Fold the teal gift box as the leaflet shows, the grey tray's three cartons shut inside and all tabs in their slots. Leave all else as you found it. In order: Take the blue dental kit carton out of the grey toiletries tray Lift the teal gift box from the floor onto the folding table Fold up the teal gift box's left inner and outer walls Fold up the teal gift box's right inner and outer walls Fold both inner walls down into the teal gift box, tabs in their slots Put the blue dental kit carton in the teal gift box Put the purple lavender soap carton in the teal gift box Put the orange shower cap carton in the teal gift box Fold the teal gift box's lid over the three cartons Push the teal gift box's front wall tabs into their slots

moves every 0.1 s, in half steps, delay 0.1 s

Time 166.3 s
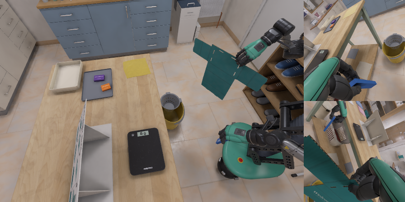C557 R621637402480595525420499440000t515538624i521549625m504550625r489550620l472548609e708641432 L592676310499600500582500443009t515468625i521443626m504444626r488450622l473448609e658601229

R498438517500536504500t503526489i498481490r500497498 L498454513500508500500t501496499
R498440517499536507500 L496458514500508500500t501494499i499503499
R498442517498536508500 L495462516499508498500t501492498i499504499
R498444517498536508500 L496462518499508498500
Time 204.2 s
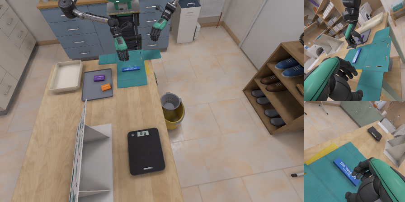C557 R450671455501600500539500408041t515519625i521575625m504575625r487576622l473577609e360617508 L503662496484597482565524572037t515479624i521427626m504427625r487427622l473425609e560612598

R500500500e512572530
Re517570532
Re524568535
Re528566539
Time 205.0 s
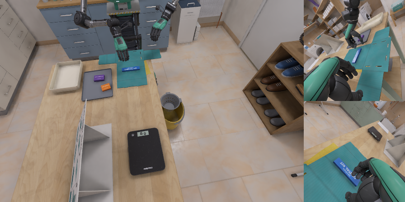C557 R450671455501600500539500408041t515519625i521575625m504575625r487576622l473577609e372645524 L503662496484597482565524572037t515479624i521427626m504427625r487427622l473425609e560613598

Re543534536
hold
hold
hold
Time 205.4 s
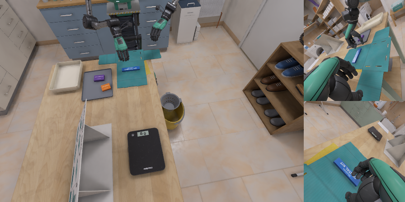C557 R450671455501600500539500408041t515519625i521575625m504575625r487576622l473577609e378649529 L503662496484597482565524572037t515479624i521427626m504427625r487427622l473425609e560612598

R491502521498490501500t500502499r500497500l500498500 L504516500497506504500
R482504542498480501500t501507499i500497500m500499500 L509534500493514508500
R476508559501474502500t500502500i500498500m500498500l500499500 L512550500491518512500
R473508563503472501500t500504500i500498500m500499500l500499500 L515556503489520513500
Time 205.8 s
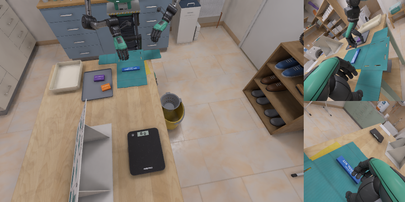C557 R448672461500600499548499412036t515523624i521574625m504575625r487573622l473576609e371651533 L504667496479596480568529567037t515479624i521427626m504427625r487427622l473425609e558620599

R477512554502474499500t500498500m500498500 L514554508486518517500
R485516538500480500500 L510544515482516521500
R491520521 L507534521481514524500
R497524506 L508526527480512527500
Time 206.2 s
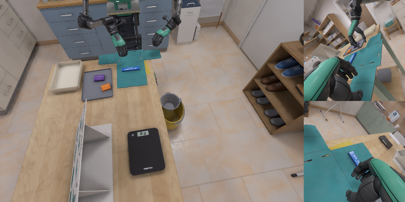C557 R444675471500600499561499421036t515522624i521573625m504573625r487573622l473575609e363653538 L506677498463589473571546554037t515479624i521427626m504427625r487427622l473425609e548635604

R498526501502498499500 L507522530480510527500
R498528501 L506524531480510527500
R498528501500500500500 L504524528480510527500e463536504
R500528500 L503526521484508525500
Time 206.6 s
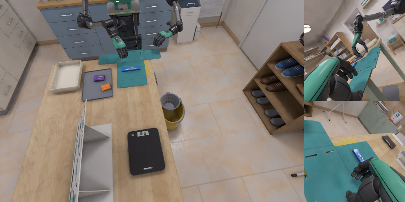C557 R443681472500600500562500422036t515521624i521573625m504572625r487573622l473575609e362654540 L507681504444575465563567541037t515479624i521427626m504427625r487427622l473425609e539644608

R500526500 L499530507489506517500
R500526500 L498534492494504510500
R499522498 L496530472497502504500
R502516499 L496518459500502500500
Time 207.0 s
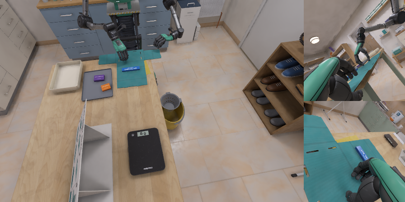C557 R443686472500600500562500422036t515521624i521573625m504572625r487573622l473575609e362655541 L506688505434565461556576533037t515479624i521427626m504427625r487427622l473425609e534650602

R502510499 L492494456503502496500
R498512501 L491472459504504491500
R499512503 L490450469506508485500
Ri501503501 L485436481508512482500e543464488
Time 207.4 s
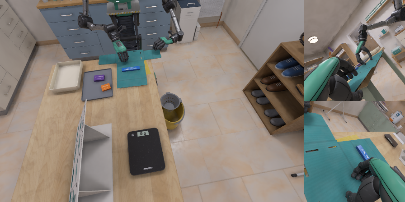C557 R444687471501600499562499422035t515521624i521571625m504572625r487573622l473575609e362655541 L504685496436568464560574532037t515479624i521427626m504427625r487427622l473425609e536649595

L480432488513514477500
Rt500500501 L476436490513516474500
Ri501504501 L470444487512516473500
L465452487511514471500t500498501
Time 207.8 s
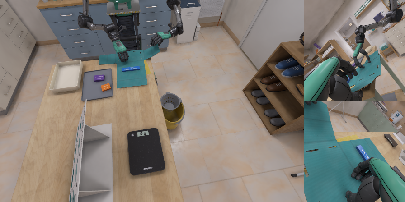C557 R444687471501600499562499422035t515521624i521571625m504572625r487573622l473575609e363655541 L500672494446581477575559531038t515480624i521427626m504427625r487427622l473425609e546640590

L462462489510514469500
L458468491509514467500t500497500
Ri500504500 L456472490509514467500
L453476489509512467500
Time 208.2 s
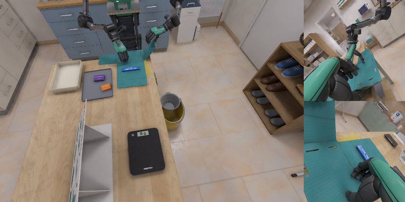C557 R444687471501600499562499422035t515522625i521571625m504572625r487573622l473575609e363655541 L492665493465593489589537526037t515479625i521427626m504427625r487427622l473425609e550634580

Rt500499500i500504501 L450480489509512467500
L450484491509510467500
Rt500498500 L448490492507510467500t500498499
R498514501i500504501 L445494491506508465500
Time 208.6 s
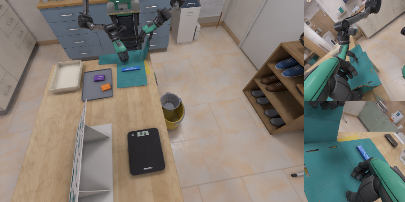C557 R444687471501600499562499422036t515521625i521572625m504572625r487573622l473575609e363655541 L483662491488599498597512520037t515479625i521427626m504427625r487427622l473425609e546633566

L442498491506508465500
L442502491507506467500
Rt501499500 L444508490507504467500
L446514489504502466500t499499500
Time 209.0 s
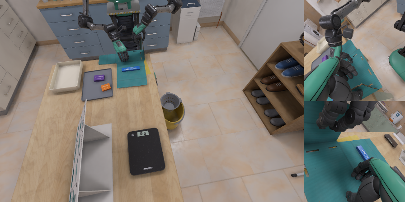C557 R444687471501600499562499422036t514521624i521572625m504572625r487573622l473575609e363655541 L472662490514599503598486515036t515478624i521427626m504427625r487427622l473425609e537632550

Ri500505500 L454514491501500470500
L463510495503500476500t499500500
L479504495
Ri500505501
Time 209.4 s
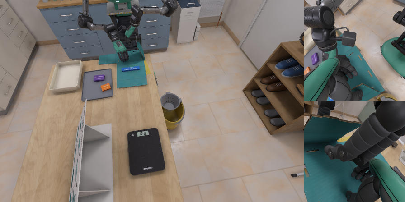C557 R444687471501600499562499422036t515521624i521572625m504572625r487573622l473575609e363655541 L463664489534594505593466514037t515479624i521427626m504427625r487427622l473425609e529631541

L501500497500500500500t500499500
L500500500
hold
Lt501500500i500504500m500503500r500503500l500502500
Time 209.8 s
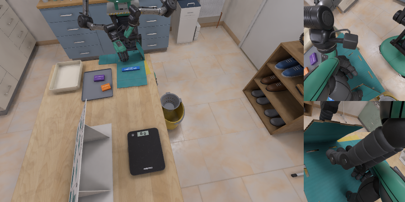C557 R444687471501600499562499422036t515521624i521572625m504572625r487573622l473575609e363655541 L463664489535594505593465514037t514479624i521427626m504427625r487427622l473425609e529631541

Li500506500m500505500r500505500l500505500
Li500506500m500505500r500505500
Li500506500m500505500r500505500l500505500
Rt502499501 Li500506500m500505500r500505500l500505500
